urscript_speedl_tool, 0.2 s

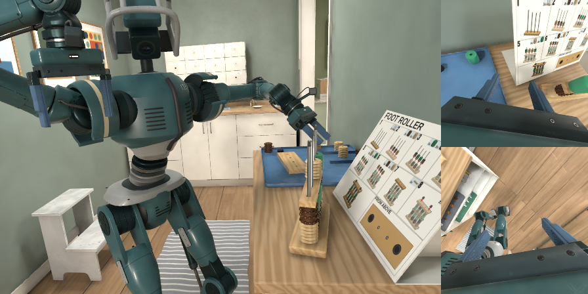R -276 62 563, 0 100 0, -67 0 -74, 110. L 319 232 942, 58 68 -44, -61 0 -79, 62. Base. Camera 408, -2 25 97, 100 7 0

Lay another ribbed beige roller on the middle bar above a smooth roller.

speedl(in_tool([0.000, 0.000, 0.000, 0.00, 0.00, 0.00]), a=5) # right
rq_move(0) # right
speedl(in_tool([-0.023, -0.213, 0.015, -0.02, 0.00, 0.02]), a=5) # left
rq_move(110) # left
set_base([0.000, 0.000, 0.00])
